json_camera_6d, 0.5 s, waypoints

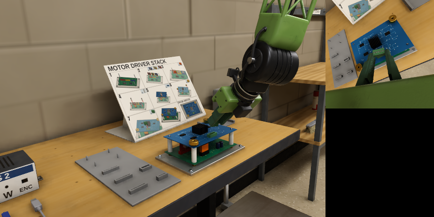R 150 41 767, -35 57 74, 88 -6 47, 27. Base. Camera 1157, -5 -96 -26
{"arm": {"position": [0.150, 0.041, 0.767], "rotation": [-0.311, -0.817, 0.486, 0.883, -0.059, 0.465], "gripper": 0.027}, "base": [0.000, 0.000, 0.000]}

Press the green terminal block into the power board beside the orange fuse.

{"arm": {"position": [0.145, 0.050, 0.771], "rotation": [-0.455, -0.845, 0.279, 0.758, -0.204, 0.620], "gripper": 0.001}, "base": [0.000, 0.000, 0.000]}
